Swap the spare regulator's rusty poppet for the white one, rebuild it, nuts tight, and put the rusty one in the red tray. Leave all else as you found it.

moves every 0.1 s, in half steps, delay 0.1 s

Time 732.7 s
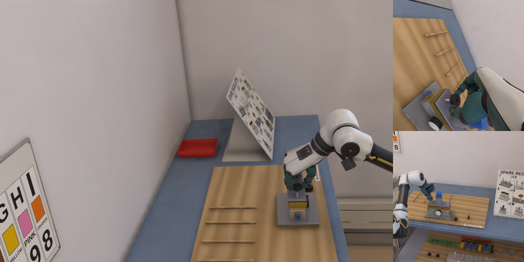C523 R552662518495593537401500487012t516528624i516562625m507546563r490543556l478541551e646653494

R503498500
hold
hold
R502496499
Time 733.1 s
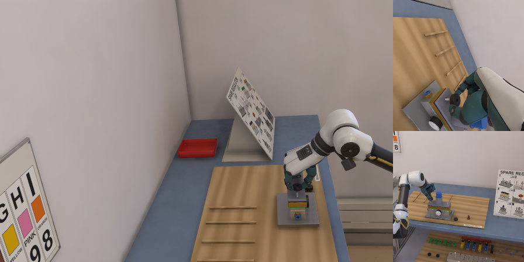C523 R552662518495593537401500487012t516528624i516562625m507546563r490543556l478541551e647653494

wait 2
R500496497
R498498494
R497500492
R498504494
R500506497
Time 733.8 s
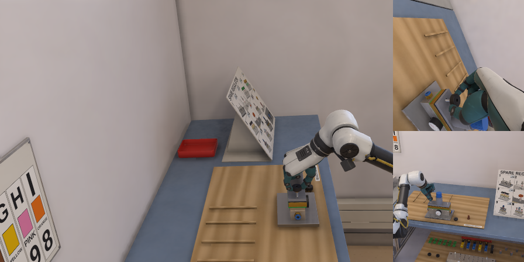C523 R551662517495593537401500488012t516528624i516562625m507546563r490543556l478541551e646653493

R500508497
R500508497
R500510497
R502496499500500500500
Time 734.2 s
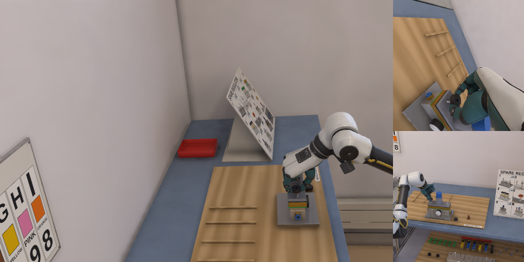C523 R551663517495593537401499488012t515528624i516562625m507546563r490543556l478541551e646653493

hold
hold
hold
hold
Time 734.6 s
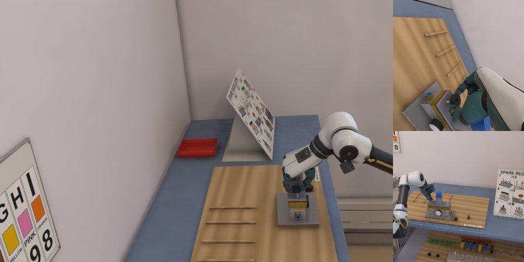C523 R551663517495593537401500488012t516527624i516562625m507546563r490543556l478541551e646653493

hold
R502494499
R503492498
hold
